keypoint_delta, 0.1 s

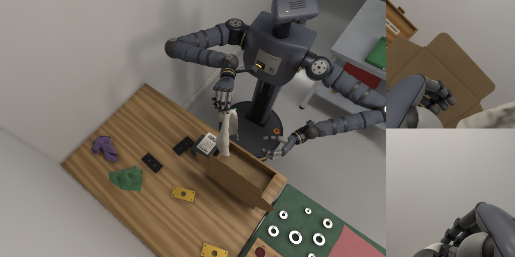R 89 882 515, -9 56 -82, -23 -82 -53, 0, tips 15 43 124, 21 54 126, 3 48 126, -13 47 122, -28 49 109. L 273 1091 453, -97 9 21, 21 0 98, 45, tips 15 -17 125, 21 -77 126, 4 -77 125, -12 -77 122, -28 -79 109. Base. Camera 1386, -4 89 44, 100 5 0

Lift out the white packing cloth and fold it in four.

R500500500t503525489i499485494m502491495r500500500l500500500 L500500500499500495501500504t500500500r500500500l500499500
